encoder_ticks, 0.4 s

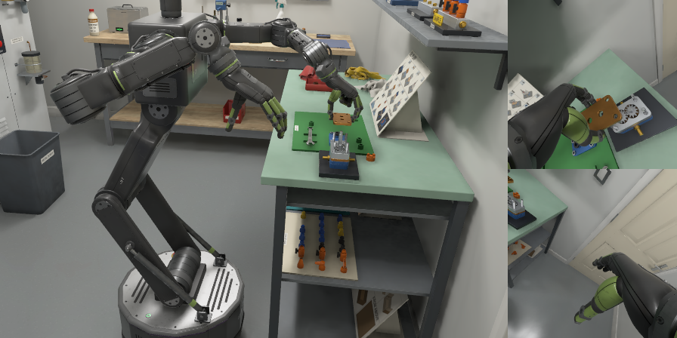R joints 112 106 -86 123 -93 79 -163, 342 -451 1137, 1 -1 -100, 100 0 1, 96, tips 15 -12 123, 21 106 124, 4 106 125, -13 107 122, -28 104 102. L joints 90 18 -93 88 54 -76 76, 574 13 1018, 0 1 -100, -100 0 0, 52, tips 15 -11 124, 24 -78 125, 6 -79 125, -10 -42 56, -22 -42 51. Torso joints 474. Base. Camera 450 -1364 1489, -11 89 -44, 99 13 2
3326,3255,1071,3449,993,2947,195,96,15,-12,123,21,106,124,4,106,125,-13,107,122,-28,104,102,3067,2249,994,3047,2658,1179,2908,52,15,-11,124,24,-78,125,6,-79,125,-10,-42,56,-22,-42,51,474,0,0,2048

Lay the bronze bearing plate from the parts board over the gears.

3327,3252,1075,3450,995,2952,198,96,15,-12,123,21,106,124,4,106,125,-13,107,122,-28,104,102,3061,2157,989,2976,2653,1175,2924,38,17,-38,120,23,-65,123,6,-67,122,-11,-42,56,-21,-41,52,472,0,0,2048
